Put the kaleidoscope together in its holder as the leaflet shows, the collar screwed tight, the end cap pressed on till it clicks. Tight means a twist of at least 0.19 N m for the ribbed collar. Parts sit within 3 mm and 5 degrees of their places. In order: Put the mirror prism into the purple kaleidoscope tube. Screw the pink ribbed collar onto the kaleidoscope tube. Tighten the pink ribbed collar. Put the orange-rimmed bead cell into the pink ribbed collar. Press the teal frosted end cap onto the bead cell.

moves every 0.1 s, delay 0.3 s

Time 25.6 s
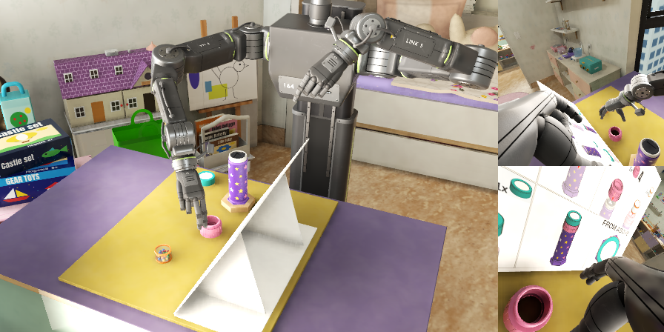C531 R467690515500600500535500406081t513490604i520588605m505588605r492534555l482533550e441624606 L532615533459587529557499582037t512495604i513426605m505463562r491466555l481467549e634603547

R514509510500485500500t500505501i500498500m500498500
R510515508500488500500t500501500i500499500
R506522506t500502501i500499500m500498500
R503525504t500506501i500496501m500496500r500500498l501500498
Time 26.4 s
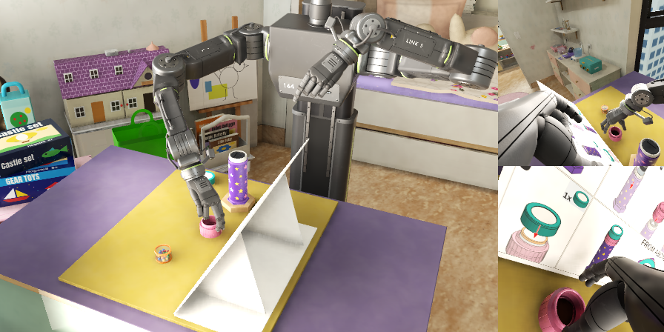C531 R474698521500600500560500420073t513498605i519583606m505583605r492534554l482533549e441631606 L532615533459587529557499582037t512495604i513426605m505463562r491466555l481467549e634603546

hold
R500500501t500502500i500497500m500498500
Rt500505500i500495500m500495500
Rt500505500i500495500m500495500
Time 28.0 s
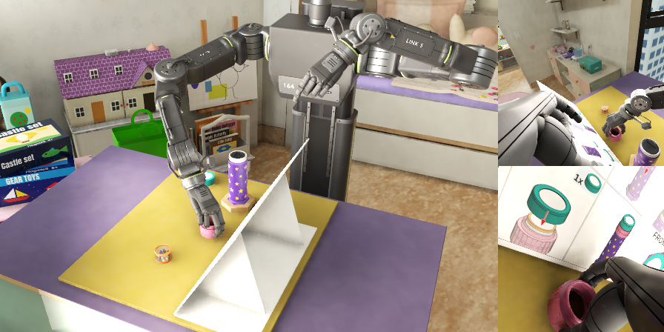C531 R474704520500600500560500420054t512505604i520572605m506571605r492534555l482533550e442635606 L532615533459587529557499582037t512495604i513426605m505463562r491466555l481467549e634603547

Rt501516499i499490500m500491499r500500498l501500498
Rr500500498
R500495501r500500498l500500498
R500486501
R500475502500499500500r500500498l500500498
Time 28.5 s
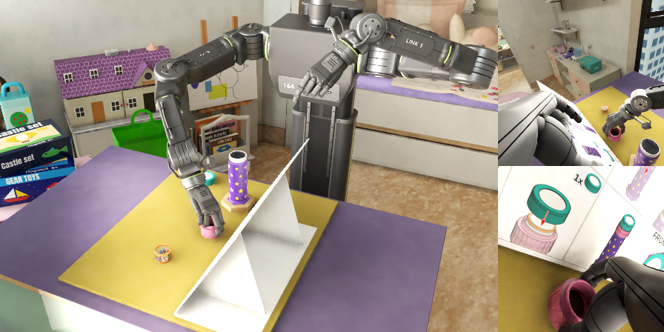C531 R474704520500600500560500420051t513507605i520572606m505571605r492534552l483533547e442635606 L532615533459587529557499582037t512495604i513426605m505463562r491466555l481467549e634603547

R501466505500497500500e494483504
R502459512500491500500e491480508
R503451522500484499500r500501498l500501498e487479515
R503444530500477500500e486481518
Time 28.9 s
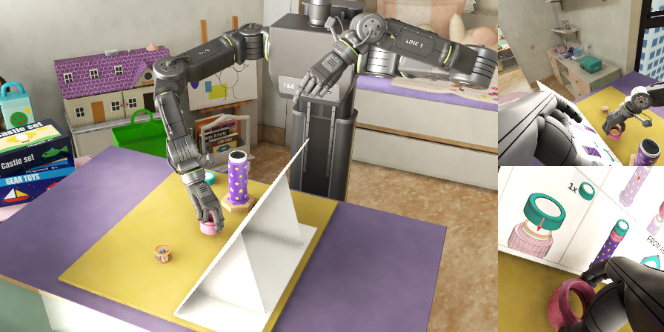C531 R474698521500600500561500420051t513507605i520571606m505570605r492534550l482533545e441632607 L532615533459587529557499582037t512495605i513426605m505463562r491466555l481467549e634603547

R503436532500472500500e488479517 Le499498500
R504433531501471500500e492479513
R506432528501470499500i500491499r499501499l500501499e496478507
R512438529501471499500e498481504
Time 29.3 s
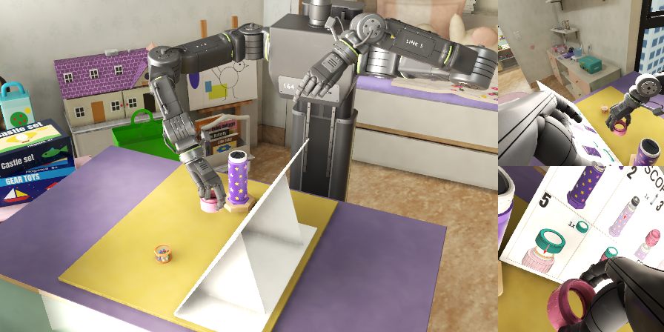C531 R475684527500600500573500431051t513507605i520571606m505570605r492534548l482534543e438626610 L532614533459587529557499582037t512495604i513426605m505463562r491466555l481467549e634603547

R519451533501473499500e498483505
R524467536501476500500
R525482533501481500500
R520492525501487500500
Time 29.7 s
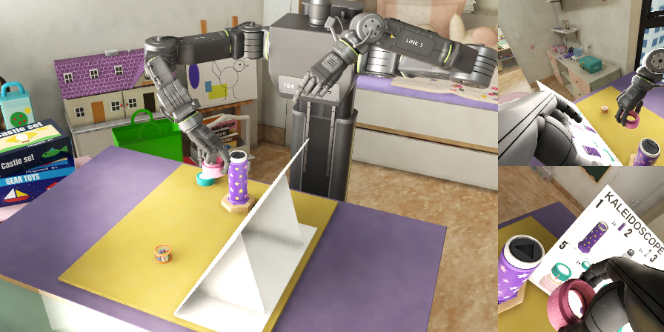C531 R477664536500600499590500457051t513507605i521571605m505570605r491535547l482535542e435619615 L532615533459587529557499582037t512495604i513426605m505463562r491466555l481467549e634602547

R513497515
hold
hold
hold
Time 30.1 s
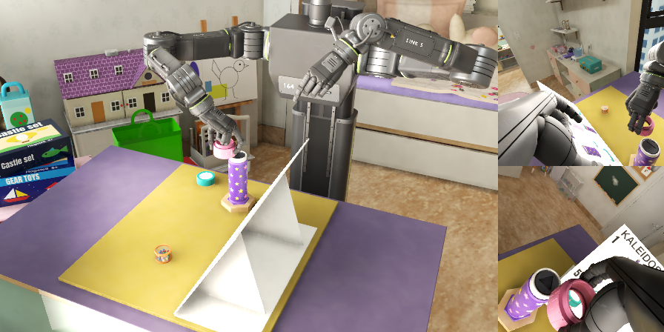C531 R484658545500600500597500476051t513507605i521571605m505570605r491535547l482535542e434617617 L532614534459587529557499582037t512495604i513426605m505463562r491466555l481467549e634603547

hold
R508502508t501519498r500501500
R516505515i499490499
R521507519t502520497
R521507519m499491498
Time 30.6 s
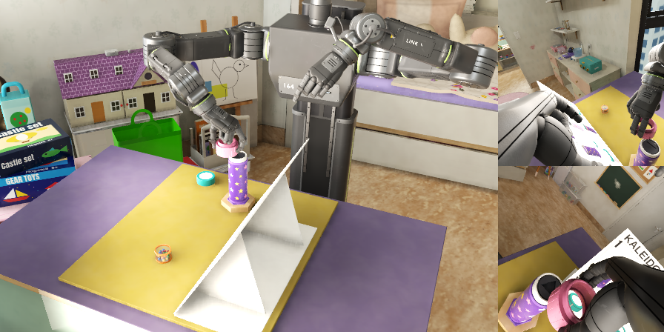C531 R485658546500600500597500477051t513507605i521571605m505570605r491535547l482535542e434617617 L532615533459587529557499582037t512495604i513426605m505463562r491466555l481467549e634603547

R515506514
R508505509
R503506504
R501507502
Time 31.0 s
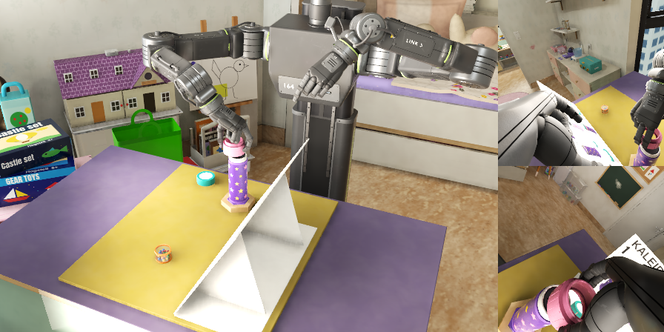C531 R490660550500600500597500477051t513507604i521571605m505570605r491536547l482535542e433617619 L532614534459587529557499582037t512495604i513426605m505463562r491466555l481467549e634603547

R501508501
R501507501
R501507501e501500498
R500506501
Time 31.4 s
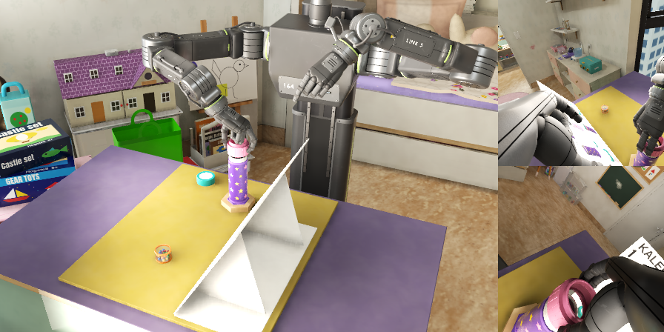C531 R492662552500600500597500477051t514507604i521571605m504570605r491536547l482535542e432618620 L532615533459587529557499582037t512495604i513426605m505463562r491466555l481467549e634603547

hold
R500501501500501500500t500520498m501492499
R500501501500511500500
R500501501500523500500
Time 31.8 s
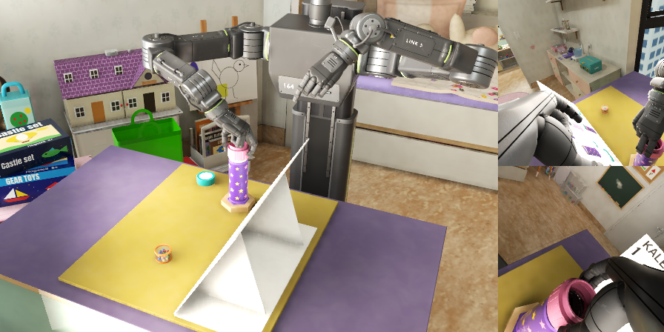C531 R492664552500600500597500477051t514507604i521571605m504569605r491536547l482535542e432619619 L532614533459587529557499582037t512495604i513426605m505463562r491466555l481467549e634603547

R500501502500534500500
R499501502500540500500
R499501502500543500500e494485518
R499501502500544499500t504520498i498491500
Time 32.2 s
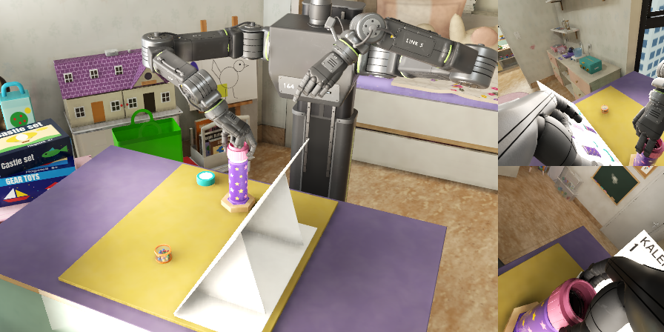C531 R492664552500600500593500464051t512507604i521570605m505570605r491536547l482535542e431617622 L532615533459587529557499582037t512495604i513426605m505463562r491466555l481467549e634603547

R500501502499544499500
R500500502499544500500
R500500502499544500500
R500500502500545500500
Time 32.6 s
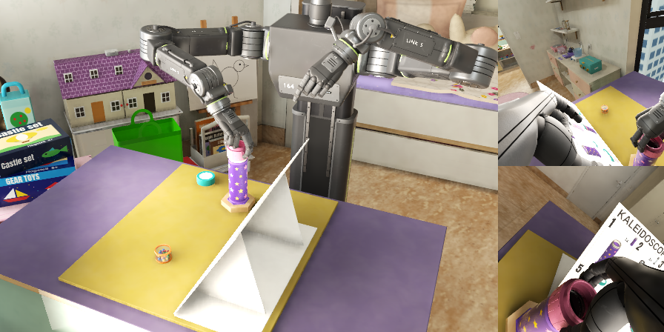C531 R491665553500600501572501431051t511507604i521570605m505570605r491536547l482535542e430614627 L532614534459587529557499582037t512495604i513426605m505463562r491466555l481467549e634603547

R500500502499545500500
R501500502499545500500e509495479
R501501502499545500500e513487474
R501501502500545500500e519475469
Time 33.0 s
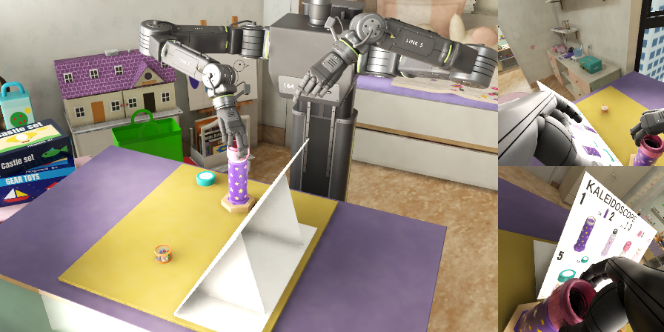C531 R491664553500600501533501405051t512507604i520571605m505570605r491536547l482535542e430611627 L532615533459587529557499582037t512495604i513426605m505463562r491466555l481467549e634603547

R501501502500545500500e526464466
R500501502500545501500e533456464
R500501502500545501500e539453464
R500500502500544501500e545452466
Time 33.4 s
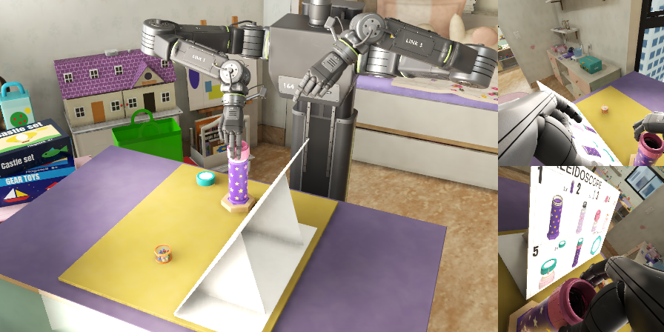C531 R491665553501600500485500401051t513507604i520571605m505570605r491536547l482535542e433608620 L531615534459587529557499582037t512495604i513426605m505463562r491466555l481467549e634603547

R500500502500545501500e549455468
R500500502500545501500e553458471
R501500502500545501500e554463474
R501500502500544501500e553469477
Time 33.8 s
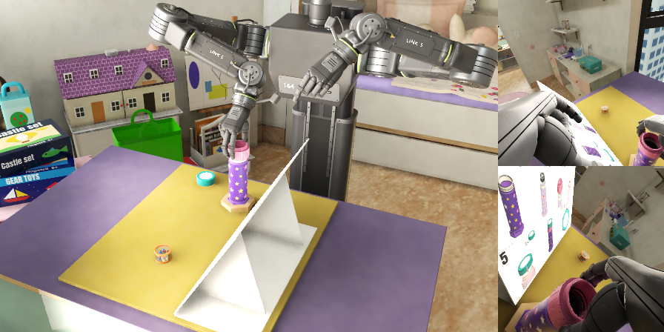C531 R491665554501600500441501419051t513507604i520571605m505570605r491536547l482535542e444594610 L532614534459587529557499582037t512495604i513426605m505463562r491466555l481467549e634602547

R501500502500543501500e549476480 L500499501
R501500501500540501500e543482484
R501500501500529500500
hold
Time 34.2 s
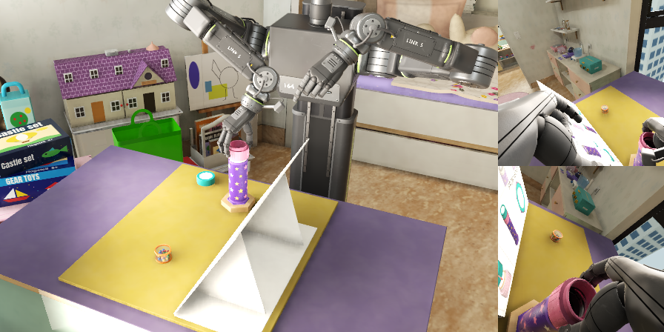C531 R492665554501600500408500461051t513507604i520571606m505570605r491536547l482535542e463580601 L532615533459587529557499582037t512495604i513426605m505463562r491466555l481467549e634602547

hold
hold
hold
hold
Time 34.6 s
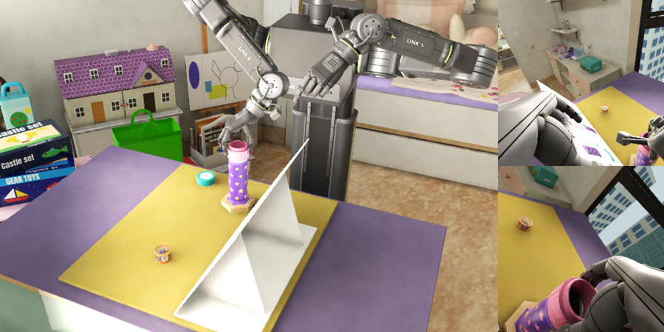C531 R492665554500600500400500490051t513507604i520571606m505570605r491536547l482535542e471577598 L532615533459587529557499582037t512495604i513426605m505463562r491466555l481467549e634603547

Rt501510500i499494500m500495500e505497499
R500500501500501500500t499500500i500499500m500499500
R500498501t500499500i500501500m500501500e511493500
R501496500500499500500t500499500i500502500m500502500e510492502
